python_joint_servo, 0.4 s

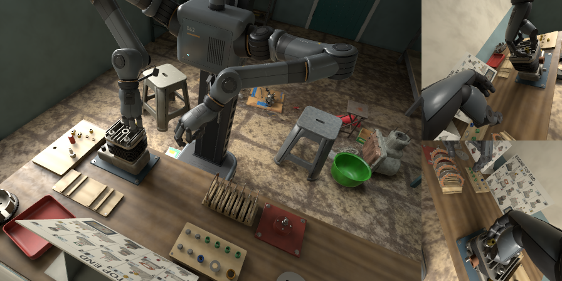R joints 122 63 -125 129 81 -36 58, 499 -73 199, -18 -12 -98, 83 52 -22, 22, tips 16 27 123, 25 66 124, 6 66 124, -13 40 67. L joints 76 90 -76 138 72 -47 40, 505 144 243, 0 0 -100, -83 57 0, 47, tips 17 -15 124, 26 -78 125, 6 -78 125, -13 -40 66. Torso joints 686. Base. Camera 1014 400 832, -65 -24 -72, -43 90 9
right.servo_j([2.121, 1.106, -2.173, 2.244, 1.406, -0.626, 1.007])
right.gripper.move(0.022)
right.move_thumb(0.016, 0.027, 0.123)
right.move_index(0.025, 0.066, 0.124)
right.move_middle(0.006, 0.066, 0.124)
right.move_ring(-0.013, 0.040, 0.067)
left.servo_j([1.320, 1.578, -1.326, 2.403, 1.252, -0.817, 0.703])
left.gripper.move(0.047)
left.move_thumb(0.017, -0.015, 0.124)
left.move_index(0.026, -0.078, 0.125)
left.move_middle(0.006, -0.078, 0.125)
left.move_ring(-0.013, -0.040, 0.066)
torso.move(0.686)
base.move(0.000, 0.000, 0.000)

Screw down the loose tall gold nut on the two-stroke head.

right.servo_j([1.868, 1.165, -1.852, 2.101, 1.898, -0.722, -0.139])
right.move_index(0.026, 0.066, 0.124)
left.servo_j([1.317, 1.579, -1.328, 2.403, 1.248, -0.814, 0.703])
left.move_thumb(0.016, -0.015, 0.124)
left.move_index(0.026, -0.079, 0.125)
left.move_middle(0.006, -0.079, 0.125)
torso.move(0.687)
